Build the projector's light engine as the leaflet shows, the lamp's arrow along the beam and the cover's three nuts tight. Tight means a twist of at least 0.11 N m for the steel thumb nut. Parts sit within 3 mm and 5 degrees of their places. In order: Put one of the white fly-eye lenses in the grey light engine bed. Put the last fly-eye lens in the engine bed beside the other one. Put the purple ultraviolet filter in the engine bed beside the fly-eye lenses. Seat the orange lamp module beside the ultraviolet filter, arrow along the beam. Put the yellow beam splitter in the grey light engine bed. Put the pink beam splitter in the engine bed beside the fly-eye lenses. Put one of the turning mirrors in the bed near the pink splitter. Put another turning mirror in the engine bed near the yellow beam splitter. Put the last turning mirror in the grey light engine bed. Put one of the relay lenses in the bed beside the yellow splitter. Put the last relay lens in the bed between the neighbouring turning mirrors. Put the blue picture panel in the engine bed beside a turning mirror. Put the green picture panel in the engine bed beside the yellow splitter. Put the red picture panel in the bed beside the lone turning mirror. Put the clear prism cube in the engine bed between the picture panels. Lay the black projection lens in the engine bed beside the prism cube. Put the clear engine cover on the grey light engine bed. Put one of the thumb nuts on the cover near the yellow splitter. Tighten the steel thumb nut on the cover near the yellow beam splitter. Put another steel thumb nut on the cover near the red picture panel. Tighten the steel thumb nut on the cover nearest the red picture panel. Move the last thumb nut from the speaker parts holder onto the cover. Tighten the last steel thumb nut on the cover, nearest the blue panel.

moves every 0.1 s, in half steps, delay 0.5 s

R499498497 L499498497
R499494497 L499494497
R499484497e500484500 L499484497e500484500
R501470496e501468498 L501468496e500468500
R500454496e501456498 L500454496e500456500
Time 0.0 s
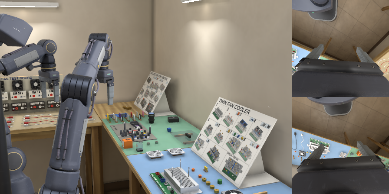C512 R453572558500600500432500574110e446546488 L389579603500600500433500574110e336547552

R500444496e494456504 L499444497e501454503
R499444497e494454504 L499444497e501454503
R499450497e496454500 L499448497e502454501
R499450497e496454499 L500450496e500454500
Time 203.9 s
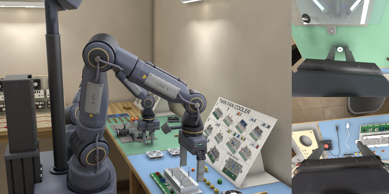C512 R533614487500600500470500595110e465517481 L500650648500600500598500522022e448534649

L498462499
L498432499
L498408499500498500500
L493402506500486500500
L488414515500470500500
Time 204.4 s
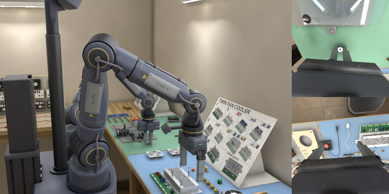C512 R533614487500600500470500595110e465517481 L500650648500600499598500522016e447533649

L483444530500450500500
L475474538500434500500
L474492542500428500500
L474498542500426500500
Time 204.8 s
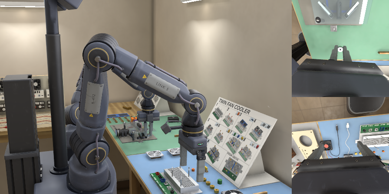C512 R533614487500600500470500595110e465517481 L500635648500600500597500523016e440528646

L475498540500426500500
L473500539499426502500
L473500539500428500500
L474500542500428500500
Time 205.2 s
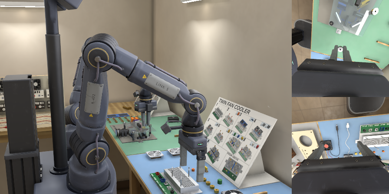C512 R533614487500600500470500595110e465517481 L497626654500600500582500557016e433524642

L474498542500428500500
L475498540500428500500
L473498539500428500500
L475498540500426500500
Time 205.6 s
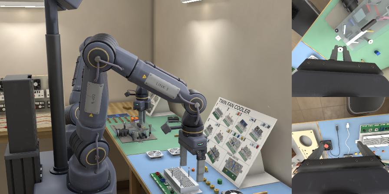C512 R533614487500600500470500595110e465517481 L492626662500600500543500591016e431523641

L475498540500426500500
L475500540500428500500
L475500540500428500500
L474498542500428500500
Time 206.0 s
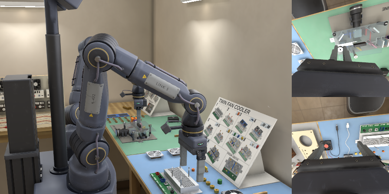C512 R533614487500600500470500595110e465517481 L486626672500600500486500599016e429523641

L475498540500428500500
L475498540500428500500
L475500540500426500500
L475498540500428500500
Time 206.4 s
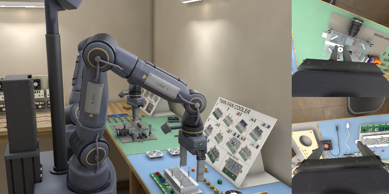C512 R533614487500600500470500595110e465517481 L482626680500600500444501583016e429523641

L473498539500428500500
L473498539500426500500
L475500540502428501500
L475500540500428500500
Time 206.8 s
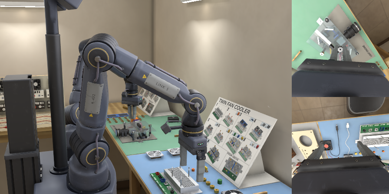C512 R533614487500600500470500595110e465517481 L477626688500600500410501544016e430524642

L475498540500430500500e507510515
L475498540500428500500
L477506534500436500500
L481516529500444500500
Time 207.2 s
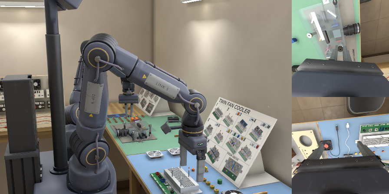C512 R533614487500600500470500595110e465517481 L473626696501600500400501493016e432525643

L486524520502462501500
L490530511502478501500
L495520502
L498508499500498500500
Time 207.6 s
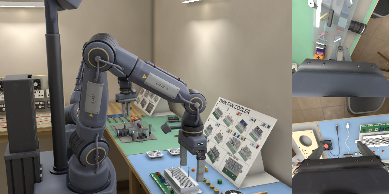C512 R533614487500600500470500595110e465517481 L467626706500600499419500441016e435527647

hold
hold
hold
hold
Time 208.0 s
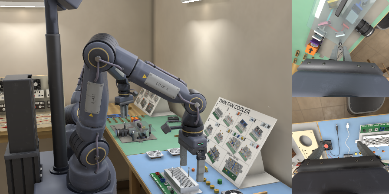C512 R533614487500600500470500595110e465517481 L465631709500600500432500427016e437529649

L498500499
L499504497
L499508497
L499508497
L498510499
L498510499
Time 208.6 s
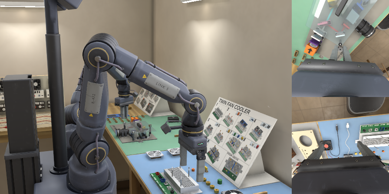C512 R533614487500600500470500595110e465517481 L465632709500600500432500427016e438530649

L499510497
L499510497
L498510499
L498510499
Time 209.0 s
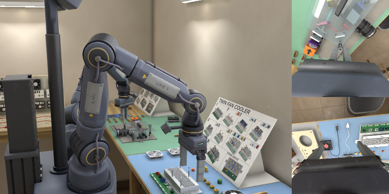C512 R533614487500600500470500595110e465517481 L466633709500600500432500427016e438530650

L498510499
L498512499500498500500
L498508499
L498498499500500500500
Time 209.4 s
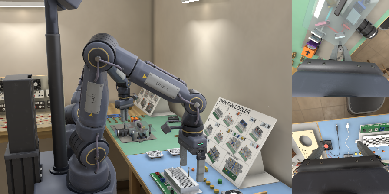C512 R533614487500600500470500595110e465517481 L465636708500600500432500427016e439531650

hold
hold
hold
hold
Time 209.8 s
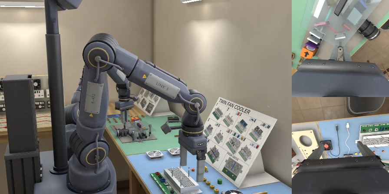C512 R533614487500600500470500595110e465517481 L466638708500600500433500426016e440532651

hold
L498498499500524500500
L498498499500552500500
L498498499500582500500
L498498499500606500500
L498498499500618500500
L498498499500622500500
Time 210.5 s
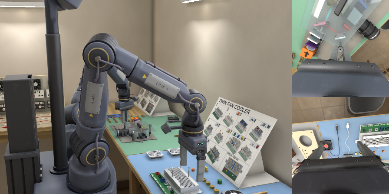C512 R533614487500600500470500595110e465517481 L466638708500600500432500426016e440532651

L498498499500620500500
L498498499500622500500
L498498499500622500500
L498498499500622500500
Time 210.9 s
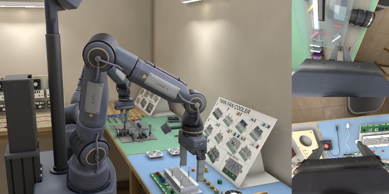C512 R533614487500600500470500595110e465517481 L466638708500600500404500471016e437532653

L498498499500624500500
L498498499500620500500
L498498499501622498500
L499498497501622498500
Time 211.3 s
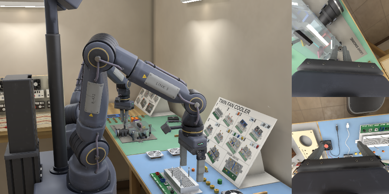C512 R533614487500600500470500595110e465517481 L466638708500600500416500554016e432533655

L499498497500622500500
L499498497500624500500
L499498497500620500500
L499498497500620500500
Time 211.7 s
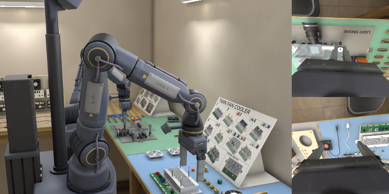C512 R533614487500600500470500595110e465517481 L465638709500600500496500600016e427534657

L499498497500622500500
L499498497500620500515e476512512
L499498497500600500511
L499498497500570500500
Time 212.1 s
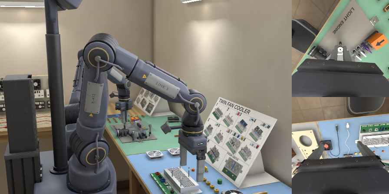C512 R533614487500600500470500595110e465517481 L465638709500600500574500567016e424535659

L496500499500516500500
L498502499500466500500
L498500499500422500500
L498498499500396500500
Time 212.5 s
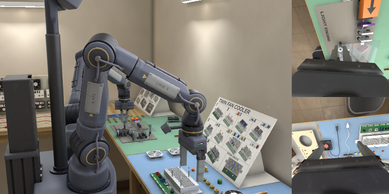C512 R533614487500600500470500595110e465517481 L466638709500600500600500490016e420537661

L498498499500384500500
L500498500500380500500
L500498500500380500500
L498498499500382500500
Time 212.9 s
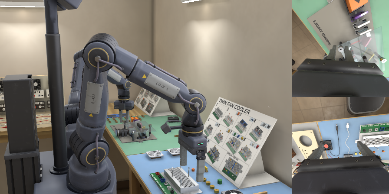C512 R533614487500600500470500595110e465517481 L465638709500600500598500482027e420537661

L497498497500382500500
L499498497500382500500
L499498497500382500500
L498498499500382500500
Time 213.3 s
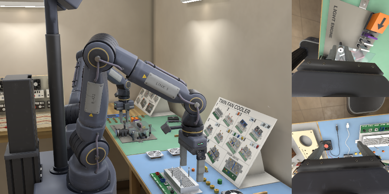C512 R533614487500600500470500595110e465517481 L465638709500600499583500556027e423536659

L498498499500382500500
L498498499500380500500
L499500497500382500500
L499500497500384500500
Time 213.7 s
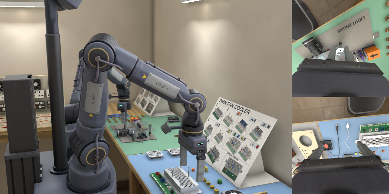C512 R533614487500600500470500595110e465517481 L465638709500600500503500600027e428534657

L498498499500382500500
L498498499498382499500
L498498499498380499500
L501498498500382500500
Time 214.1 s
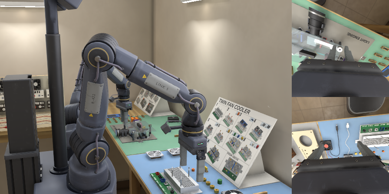C512 R533614487500600500470500595110e465517481 L465638709500600500435500576027e431533655

L501498498500382500500e517500494
L499498497500380500500
L496498500500382500500
L498498499500382500500
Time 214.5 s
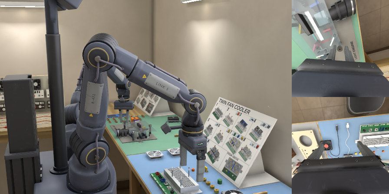C512 R533614487500600500470500595110e465517481 L465638709500600500400500502027e436532653

L500500500500382500500
L501500498500380500500
L499498497500382500500
L499498497500384500473
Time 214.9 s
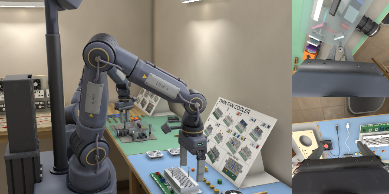C512 R533614487500600500470500595110e465517481 L465638709500600500432500427027e440532652

L498498499500404500500
L498498499500430500500
L498498499500462500500
L497498501500486500500
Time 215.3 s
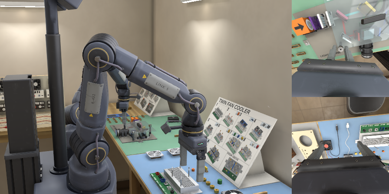C512 R533614487500600500470500595110e465517481 L465638709500600500509500400027e445533649

hold
hold
hold
hold
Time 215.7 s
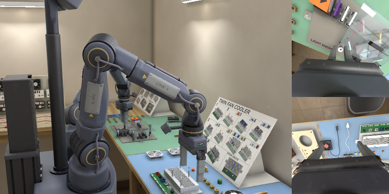C512 R533614487500600500470500595110e465517481 L466638709501600500572499431017e451533647

L497498501502524501500
L497498501502550501500
L497498501500582500500
L497498501500606500500
L497498501501618498500
